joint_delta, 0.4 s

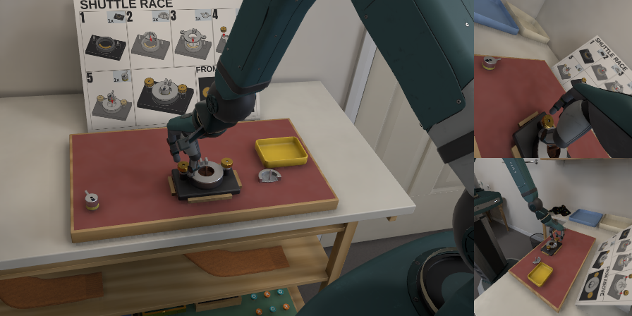R joints -3 47 111 -15 -2, 613 40 79, 0 -2 -100, 100 8 0, 21, tips 15 22 124, 15 72 126, 6 43 74. Torso joints 716. Base. Camera -46 398 689, 63 -47 -62, -53 -84 9

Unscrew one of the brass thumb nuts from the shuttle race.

R501497506498507510t500488501i500512500m500500500 B500500500
